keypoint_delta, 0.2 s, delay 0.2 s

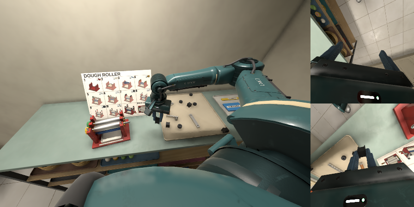R 13 423 336, 0 100 0, -97 0 26, 22. L -486 307 -89, 0 100 0, -48 0 -88, 110. Base. Head -31 43. Camera 559, 0 69 73, 100 0 0

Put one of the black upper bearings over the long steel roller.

R396460499479500511521500489 L500500500 B500500500
